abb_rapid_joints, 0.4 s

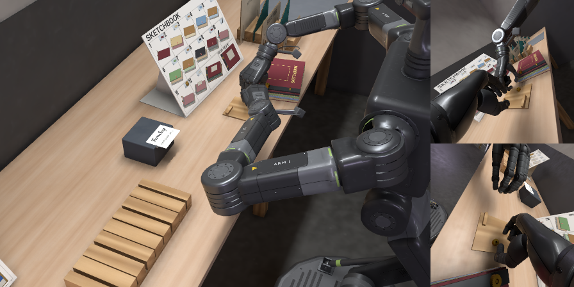R joints 79 61 -93 92 118 -50 -58, 468 -242 35, 1 6 -100, 27 96 6, 13, tips 17 27 107, 17 67 108, 6 43 74, -10 40 66, -21 39 59. L joints 72 26 -93 113 14 -33 61, 414 -129 97, 27 -46 -85, -42 74 -53, 15, tips 15 -32 125, 21 -62 125, 4 -62 125, -12 -63 122, -27 -65 109. Torso joints 313. Base. Camera 5 1027 1016, 33 -68 -66, -90 -43 0
T_ROB_R: MoveAbsJ [79.4,60.5,-92.8,92.2,117.9,-50.0,-57.7], vmax, fine, tool0;
T_ROB_R: g_MoveTo 12.8;
T_ROB_R: Set_thumb [16.9,27.2,106.5];
T_ROB_R: Set_index [17.2,67.0,107.6];
T_ROB_R: Set_middle [6.0,43.2,74.1];
T_ROB_R: Set_ring [-10.0,39.9,66.0];
T_ROB_R: Set_little [-21.1,39.1,59.3];
T_ROB_L: MoveAbsJ [72.5,25.8,-93.1,113.2,14.2,-32.5,61.4], vmax, fine, tool0;
T_ROB_L: g_MoveTo 15.4;
T_ROB_L: Set_thumb [15.3,-31.8,124.6];
T_ROB_L: Set_index [20.8,-62.2,125.5];
T_ROB_L: Set_middle [4.0,-62.3,125.2];
T_ROB_L: Set_ring [-12.1,-62.7,121.8];
T_ROB_L: Set_little [-27.5,-64.8,109.4];
Set_torso [313.5];
Set_base [0.0,0.0,0.0];

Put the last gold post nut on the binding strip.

T_ROB_R: MoveAbsJ [76.1,61.6,-93.8,93.6,115.9,-42.2,-53.7], vmax, fine, tool0;
T_ROB_R: g_MoveTo 13.0;
T_ROB_R: Set_thumb [17.2,26.9,107.0];
T_ROB_R: Set_index [16.9,66.7,107.4];
T_ROB_R: Set_middle [5.8,43.1,74.1];
T_ROB_R: Set_ring [-10.1,40.0,66.2];
T_ROB_R: Set_little [-21.5,39.7,58.9];
T_ROB_L: MoveAbsJ [72.3,25.8,-93.2,113.1,14.1,-32.4,61.4], vmax, fine, tool0;
T_ROB_L: g_MoveTo 15.2;
T_ROB_L: Set_thumb [15.1,-31.6,125.0];
T_ROB_L: Set_index [20.7,-61.8,125.4];
T_ROB_L: Set_middle [4.0,-62.4,125.2];
